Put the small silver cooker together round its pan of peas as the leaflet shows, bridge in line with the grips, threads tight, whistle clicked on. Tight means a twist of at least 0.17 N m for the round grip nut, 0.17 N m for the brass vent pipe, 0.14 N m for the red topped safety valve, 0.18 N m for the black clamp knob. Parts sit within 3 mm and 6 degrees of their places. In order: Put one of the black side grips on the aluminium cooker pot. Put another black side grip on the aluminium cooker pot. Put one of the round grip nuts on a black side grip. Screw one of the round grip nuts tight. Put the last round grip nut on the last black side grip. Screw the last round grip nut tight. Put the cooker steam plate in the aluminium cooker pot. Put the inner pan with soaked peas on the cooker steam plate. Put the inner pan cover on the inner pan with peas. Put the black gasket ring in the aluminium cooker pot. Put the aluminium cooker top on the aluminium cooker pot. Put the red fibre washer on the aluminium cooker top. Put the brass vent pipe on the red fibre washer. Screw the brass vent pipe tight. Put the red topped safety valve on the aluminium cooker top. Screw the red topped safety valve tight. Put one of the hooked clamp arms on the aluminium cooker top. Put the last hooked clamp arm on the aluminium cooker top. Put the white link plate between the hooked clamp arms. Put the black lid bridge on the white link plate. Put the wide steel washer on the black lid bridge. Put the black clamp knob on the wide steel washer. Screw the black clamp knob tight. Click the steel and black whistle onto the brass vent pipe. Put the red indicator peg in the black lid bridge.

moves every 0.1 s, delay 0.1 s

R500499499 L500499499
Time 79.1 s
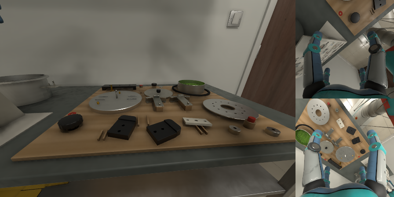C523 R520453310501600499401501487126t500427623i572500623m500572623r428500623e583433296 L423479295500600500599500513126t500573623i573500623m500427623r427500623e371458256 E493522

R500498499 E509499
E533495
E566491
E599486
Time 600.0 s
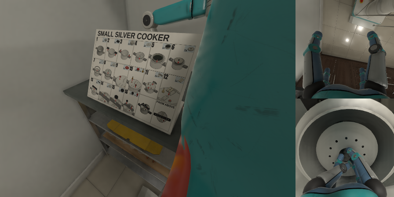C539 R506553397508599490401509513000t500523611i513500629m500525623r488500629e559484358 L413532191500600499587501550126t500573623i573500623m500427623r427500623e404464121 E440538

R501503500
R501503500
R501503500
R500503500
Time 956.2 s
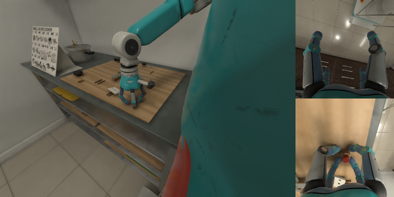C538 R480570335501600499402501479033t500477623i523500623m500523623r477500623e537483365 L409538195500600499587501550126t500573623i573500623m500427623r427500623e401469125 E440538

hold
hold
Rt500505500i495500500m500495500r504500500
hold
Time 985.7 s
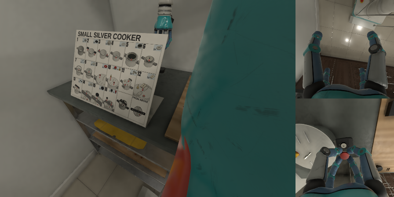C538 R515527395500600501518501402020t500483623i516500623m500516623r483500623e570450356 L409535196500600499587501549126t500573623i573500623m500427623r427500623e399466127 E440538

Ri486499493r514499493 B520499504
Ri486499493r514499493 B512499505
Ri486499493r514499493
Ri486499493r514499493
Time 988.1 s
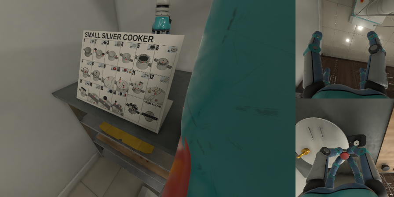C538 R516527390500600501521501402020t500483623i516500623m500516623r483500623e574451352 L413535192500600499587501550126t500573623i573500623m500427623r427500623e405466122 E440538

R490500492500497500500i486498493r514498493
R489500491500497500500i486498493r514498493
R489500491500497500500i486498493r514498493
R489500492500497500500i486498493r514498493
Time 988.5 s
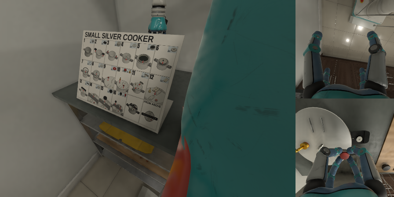C538 R511528386500600501525501403020t500483623i516500623m500516623r483500623e572453353 L413535192500600499587501550126t500573623i573500623m500427623r427500623e405466122 E440538

R489500492500497500500i486498493r514498493
R489500492500497500500i486498493m499486493r514498493
R489501492500497500500i486498493m499486493r514498493
R490502492500497500500i486498493m499486493r514498493
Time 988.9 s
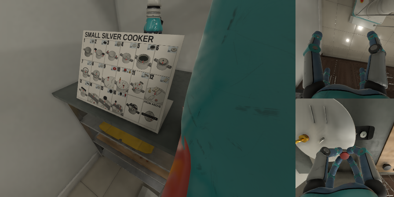C538 R506528383500600501529501404020t500483622i516500623m500516623r483500623e570455355 L413535192500600499587501550126t500573623i573500623m500427623r427500623e405466122 E440538

R491503492500498500500i486498493m499486493r514498493
R492504492500498500500i486498493m499486493r514498493
R493503493500497500500i486498493m499486493r514498493
R494502495i486498493m499486493r514498493
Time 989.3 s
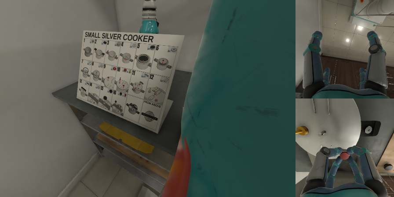C538 R502530380501600501533501406020t500483622i516500623m500516623r483500623e567457356 L413535192500600499587501550126t500573623i573500623m500427623r427500623e405466122 E440538

R495502495500499500500i486498493m499486493r514498493
R497501496500499500500i486498493m499486493r514498493
R499500498i486498493m499486493r514498493
Ri486498493m499486493r514498493
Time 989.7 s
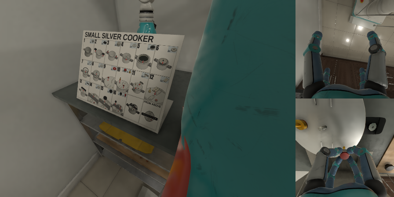C538 R499532378501600501535501406020t500483622i516500623m500516623r483500623e566458357 L413535192500600499587501550126t500573623i573500623m500427623r427500623e405466122 E440538

Ri486498493m499486493r514498493
R501498499i486498493m499486493r514498492
Ri486498493m499486493r514498492
Ri486498493m499486493r514498493
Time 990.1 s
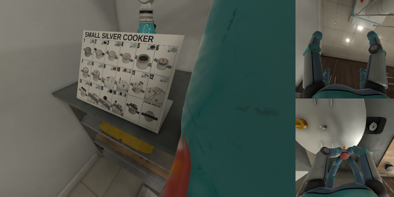C538 R499532378501600501536501407020t500483622i516500623m500516623r483500622e565458357 L413535192500600499587501550126t500573623i573500623m500427623r427500623e405466122 E440538

Ri486498493m499486493r514498493
Ri486498493m499486493r514498493
Ri486498493m499486493r514498493
R501500500i486498493m499486493r514498493
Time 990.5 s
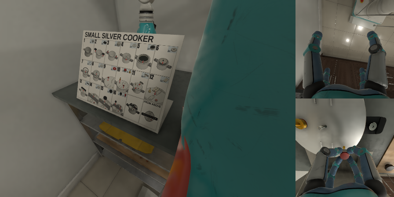C538 R499532378501600501536501407020t500483622i516500623m500516623r483500622e566458357 L413535192500600499587501550126t500573623i573500623m500427623r427500623e405466122 E440538

R501501499i486498493m499486493r514498493
R500503498i486498493m499486493r514498493
R499503498i486498493m499486493r513498493
R499504499i486498493r513498493
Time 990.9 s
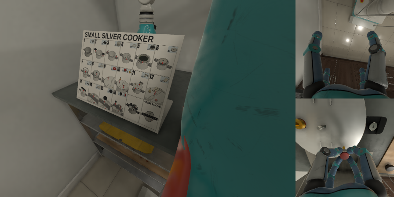C538 R499533377501600501536501407020t500483622i516500623m500516623r483500622e565459357 L413535192500600499587501550126t500573623i573500623m500427623r427500623e405466122 E440538

R500504499i486498493r513498493
R500504499i486498493r514498494
R499504499i486498493r513498494
R499503499i486498493r513498494
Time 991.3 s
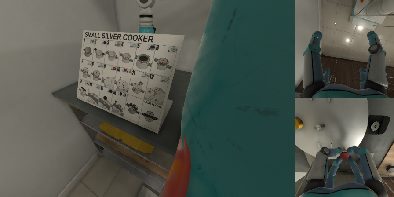C538 R499536377501600501536501407020t500483622i516500623m500516623r483500622e565460357 L413535192500600499587501550126t500573623i573500623m500427623r427500623e405466122 E440538

R500503500i486498493r514498493
R500502500i486498493m499486493r514498493
R500501500i486498493m499486493r514498493
R501500500i486498493m499486493r514498493
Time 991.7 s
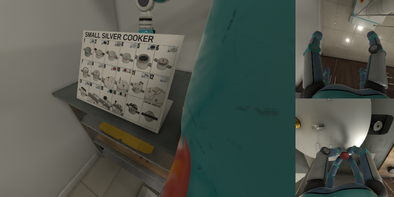C538 R498538377501600501536501407020t500483622i516500623m500516623r483500622e564461358 L413535192500600499587501550126t500573623i573500623m500427623r427500623e405466122 E440538

Ri486498493m499486493r514498493
Ri486498493m499486493r514498493
Ri486498493m499486493r514498493
Ri486498493m499486493r514498493
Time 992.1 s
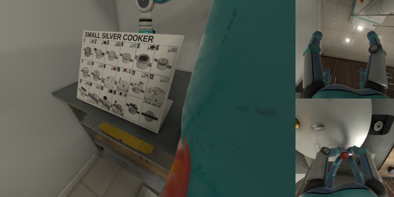C538 R499538377501600501536501407020t500483622i516500623m500516623r483500622e564461358 L413535192500600499587501550126t500573623i573500623m500427623r427500623e405466122 E440538

Ri486498493m499486493r514498493
Ri486498493m499486493r513498493
Ri486498493m499486493r513498494
Ri486498493m499486493r513498494
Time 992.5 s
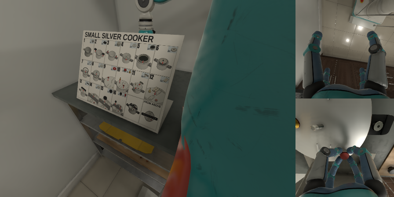C538 R499538377501600501536501407020t500483622i516500623m500516623r483500622e564461358 L413535192500600499587501550126t500573623i573500623m500427623r427500623e405466122 E440538

Ri486498493m499486493r513498494
Ri486498493m499486493r513498494
R501498501i486498493m499486493r513498494
R501499501i486498493m499486493r513498494
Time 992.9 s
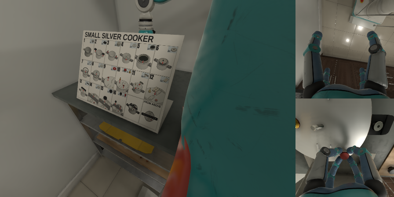C538 R499538377501600501536501407020t500483622i516500623m500516623r483500622e564461358 L413535192500600499587501550126t500573623i573500623m500427623r427500623e405466122 E440538

Ri486498493m499486493r513498494
Ri486498493m499486493r513498494
Ri486498493m499486493r513498494
Ri486498493m499486493r513498494
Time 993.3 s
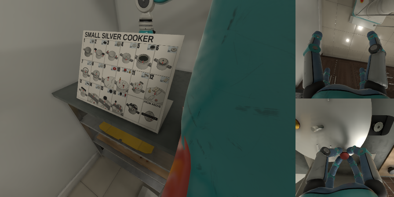C538 R499538377501600501536501407020t500483622i516500623m500516623r483500622e564461358 L413535192500600499587501550126t500573623i573500623m500427623r427500623e405466122 E440538

Ri486498493m499486493r513498494
Ri486498493m499486493r513498494
Ri486498493m499486493r513498494
Ri486498493m499486493r513498494
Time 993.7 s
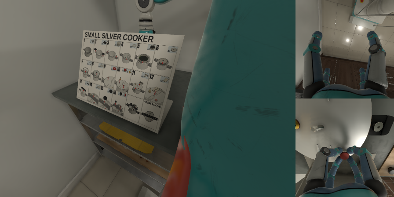C538 R499538377501600501536501407020t500483622i516500623m500516623r483500622e564461358 L413535192500600499587501550126t500573623i573500623m500427623r427500623e405466122 E440538

Ri486498493m499486493r513498494
Ri486498493m499486493r513498494
Ri486498493m499486493r513498494
R501499500i486498493m499486493r513498494
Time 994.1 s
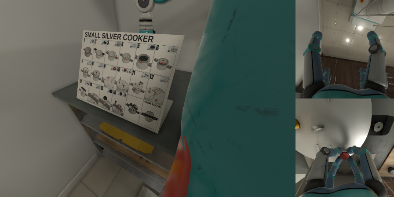C538 R499538377501600501536501407020t500483622i516500623m500516623r483500622e564461358 L413535192500600499587501550126t500573623i573500623m500427623r427500623e405466122 E440538

Ri486498493m499486493r513498494
R501500501i486498493m499486493r513498494
Ri486498493m499486493r513498494
R500500500i486498493m499486493r513498494
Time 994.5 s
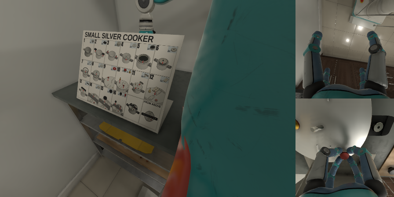C538 R499539378501600501536501407020t500483622i516500623m500516623r483500622e564461358 L413535192500600499587501550126t500573623i573500623m500427623r427500623e405466122 E440538

Ri486498493m499486493r513498494
Ri486498493m499486493r513498494
Ri486498493m499486493r513498494
Ri486498493m499486493r513498494
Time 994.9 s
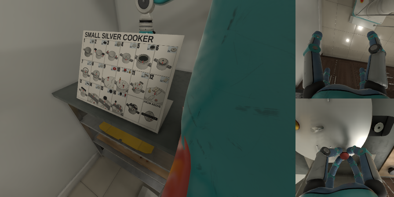C538 R499539378501600501536501407020t500483622i516500623m500516623r483500622e564462358 L413535192500600499587501550126t500573623i573500623m500427623r427500623e405466122 E440538

Ri486498493m499486493r513498494
Ri486498493m499486493r513498494
Ri486498493m499486493r513498494
Ri486498493m499486493r513498494
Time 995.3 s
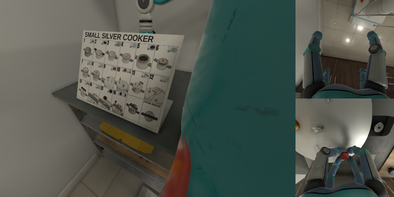C538 R499539378501600501536501407020t500483622i516500623m500516623r483500622e564462358 L413535192500600499587501550126t500573623i573500623m500427623r427500623e405466122 E440538

Ri486498493m499486493r513498494
Ri486498493m499486493r513498494
Ri486498493m499486493r513498494
Ri486498493m499486493r513498494
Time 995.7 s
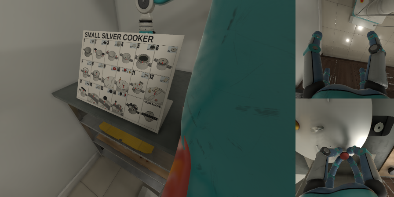C538 R499539378501600501536501407020t500483622i516500623m500516623r483500622e564462358 L413535192500600499587501550126t500573623i573500623m500427623r427500623e405466122 E440538

Ri486498493m499486493r513498494
Ri486498493m499486493r513498494
Ri486498493m499486494r513498494
Ri486498493m499486494r513498494
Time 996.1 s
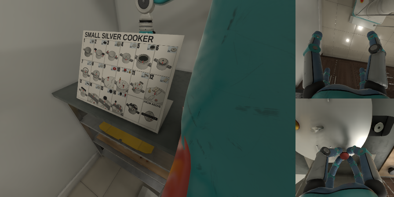C538 R499539378501600501536501407020t500483622i516500623m500516623r483500622e564462358 L413535192500600499587501550126t500573623i573500623m500427623r427500623e405466122 E440538

Ri486498493m499486493r513498494
R500499499i486498493m499486493r513498494
Ri486498493m499486493r513498494
Ri486498493m499486493r513498494
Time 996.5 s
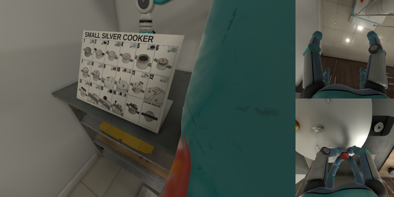C538 R499539378501600501536501407020t500483622i516500623m500516623r483500622e564462358 L413535192500600499587501550126t500573623i573500623m500427623r427500623e405466122 E440538

Ri486498493m499486493r513498494
Ri486498493m499486493r513498494
Ri486498493m499486493r513498494
Rt500510495i486498493m499486493r513498494
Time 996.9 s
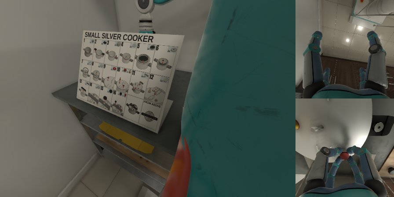C538 R499539378501600501536501407020t500483622i516500623m500516623r483500622e564462358 L413535192500600499587501550126t500573623i573500623m500427623r427500623e405466122 E440538

Ri486498493m499486493r513498494
R500498500i486498493m499486493r513498494
R500498500i486498493m499486493r513498494
Ri486498493m499486493r513498494
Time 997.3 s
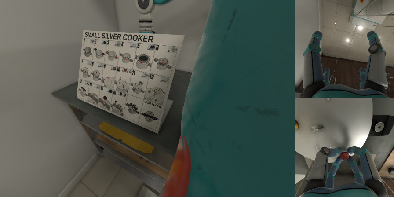C538 R499539377501600501536501407020t500483622i516500623m500516623r483500622e564462358 L413535192500600499587501550126t500573623i573500623m500427623r427500623e405466122 E440538

R501499500i486498493m499486493r513498494
R501500500i486498493m499486493r513498494
Ri486498493m499486493r513498494
R500499499i486498493m499486493r513498494
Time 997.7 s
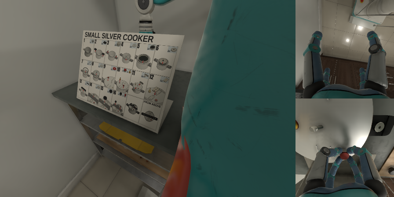C538 R499540378501600501536501407020t500483622i516500623m500516623r483500622e564462358 L413535192500600499587501550126t500573623i573500623m500427623r427500623e405466122 E440538

R500499499i486498493m499486493r513498494
Ri486498493m499486493r513498494
R501499500i486498493m499486493r513498494
Ri486498493m499486493r513498494
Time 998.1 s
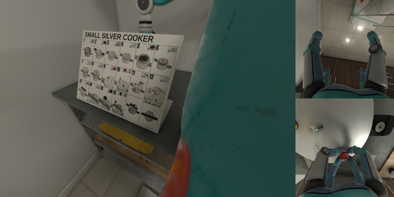C538 R498540377501600501536501407020t500483622i516500623m500516623r483500622e564462358 L413535192500600499587501550126t500573623i573500623m500427623r427500623e405466122 E440538

Ri486498493m499486493r513498494
Ri486498493m499486493r513498494
Ri486498493m499486493r513498494
Ri486498493m499486493r513498494
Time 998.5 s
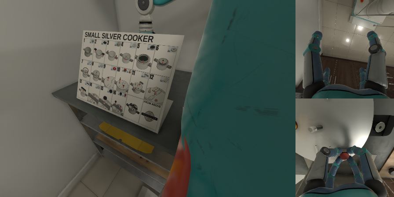C538 R499540377501600501536501407020t500483622i516500623m500516623r483500622e564462358 L413535192500600499587501550126t500573623i573500623m500427623r427500623e405466122 E440538

R500499500i486498493m499486493r513498494
R500500500i486498493m499486493r513498494
Ri486498493m499486493r513498494
R501499500i486498493m499486493r513498494
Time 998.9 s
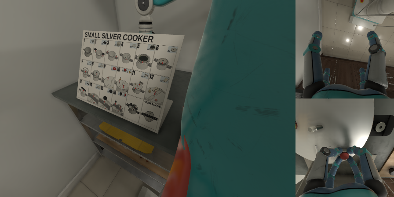C538 R498541377501600501536501407020t500483622i516500623m500516623r483500622e564462358 L413535192500600499587501550126t500573623i573500623m500427623r427500623e405466122 E440538

R500499500i486498493m499486493r513498494
Ri486498493m499486493r513498494
Ri486498493m499486493r513498494
Ri486498493m499486493r513498494
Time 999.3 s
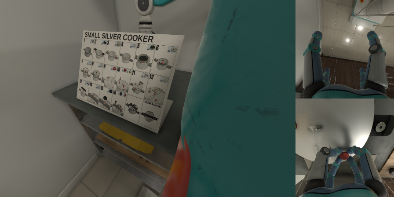C538 R498541377501600501536501407020t500483622i516500623m500516623r483500622e564462358 L413535192500600499587501550126t500573623i573500623m500427623r427500623e405466122 E440538

Ri486498493m499486493r513498494
Ri486498493m499486493r513498494
Ri486498493m499486493r513498494
Ri486498493m499486493r513498494
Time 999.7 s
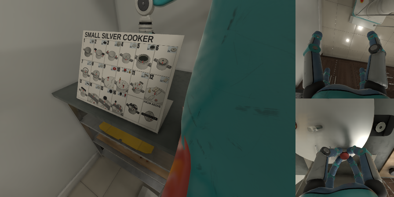C538 R498541377501600501536501407020t500483622i516500623m500516623r483500622e563462358 L413535192500600499587501550126t500573623i573500623m500427623r427500623e405466122 E440538

Ri486498493m499486493r513498494
Ri486498493m499486493r513498494
Ri486498493m499486493r513498494
R500499500500503500500i486498493m499486493r513498494
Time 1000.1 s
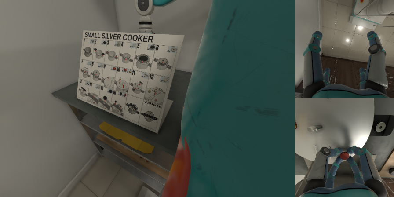C538 R498541377501600501536501407020t500483622i516500623m500516623r483500622e563462358 L413535192500600499587501550126t500573623i573500623m500427623r427500623e405466122 E440538

R500499500500509500500i486498493m499486493r513498494
R500499500500517500500i486498493m499486493r513498494
R500499500500526500500i486498493m499486493r513498494
R500499500500531500500i486498493m499486493r513498494
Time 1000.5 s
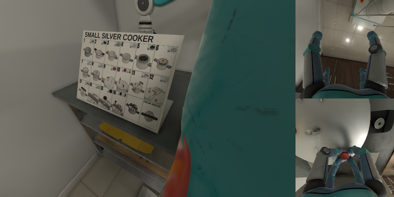C538 R498541377501600501523501403020t500483622i516500623m500516623r483500622e563463358 L413535192500600499587501550126t500573623i573500623m500427623r427500623e405466122 E440538

R501499500500533500500i486498493m499486493r513498494
R500499500500533500500i486498493m498486493r513498494
R500499500500533500500i486498493m498486493r513498494
R500499500500533500500i486498493m498486493r513498494
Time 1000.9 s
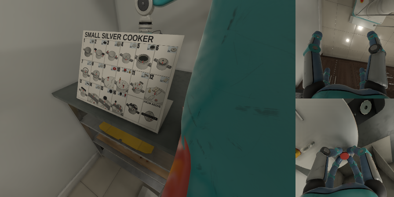C538 R498541377501600501475501403020t500483622i516500623m500516623r483500622e563463358 L413535192500600499587501550126t500573623i573500623m500427623r427500623e405466122 E440538

R500499500500533500500i486498493m498486493r513498494
R500499500500533500500i486498493m498486493r513498494
R500499500501533500500i486498493m498486493r513498494
R500499500501533500500i486498493m498486493r513498494
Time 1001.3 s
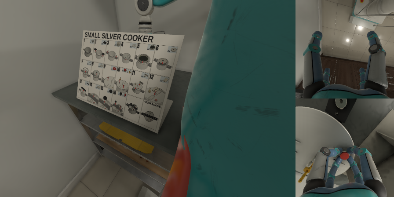C538 R498541378502600500432501427020t500483622i516500623m500516623r483500622e563463358 L413535192500600499587501550126t500573623i573500623m500427623r427500623e405466122 E440538

R500499500500533500500i486498493m498486493r512498494
R500499500500534501500i486498493m498486493r513498494
R500499500500534501500i486498493m498486493r513498494e499497500
R500499500500533500500i486498493m498486493r513498494
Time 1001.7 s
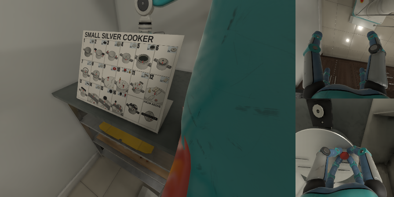C538 R498541378501600500405501469020t500483622i516500623m500516623r483500622e564463358 L413535192500600499587501550126t500573623i573500623m500427623r427500623e405466122 E440538

R500499500500533500500i486498493m498486493r513498494
R500499500500533500500i486498493m498486493r513498494
R501499500500533500500i486498493m498486493r513498494
R501499500500533500500i486498493m498486493r513498494
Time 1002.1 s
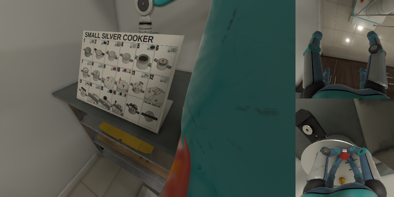C538 R498541378501600499402501518020t500483622i516500623m500516623r483500622e563463358 L413535192500600499587501550126t500573623i573500623m500427623r427500623e405466122 E440538

R500499500500533500500i486498493m498486493r513498494
R500499500500533500500i486498493m498486493r513498494
R500499500500533500500i487498493m498486493r513498494
R501499500500533500500i487498493m498486493r513498494
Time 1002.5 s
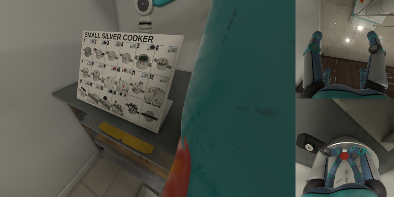C538 R498541378500600499422501563020t500483622i516500623m500516623r483500622e563463358 L413535192500600499587501550126t500573623i573500623m500427623r427500623e405466122 E440538

R501499500500533500500i487498493m498486493r513498494
R501499500500533500500i487498493m498486493r513498494
R501499500500533500500i487498493m498486493r513498494
R501499500500533500500i487498494m498486493r513498494e499497500
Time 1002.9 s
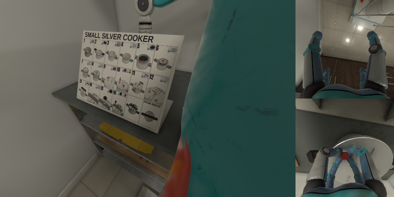C538 R498541378500600499468501595020t500483622i516500622m500516623r483500622e563463358 L413535192500600499587501550126t500573623i573500623m500427623r427500623e405466122 E440538

R501498500500533500500i487498494m498486493r513498494
R501498500500533500500i487498494m498486493r513498494
R501498500500534500500i487498493m498486493r513498494
R501498500500534500500i487498493m498486493r513498494
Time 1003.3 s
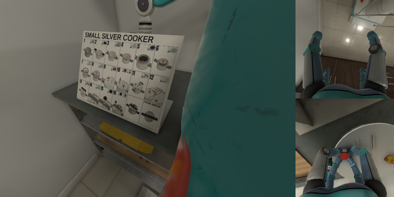C538 R499547382499600499510501600020t500483622i516500623m500516623r483500622e564468362 L415541194500600499586501550126t500573623i573500623m500427623r427500623e408472124 E440538

R501498500500533500500i487498493m498486493r513498494
R501498500501533500500i487498494m498486493r513498494
R501499500501533500500i487498494m498486493r513498494
R502498500500533500500i487498494m498486493r513498494
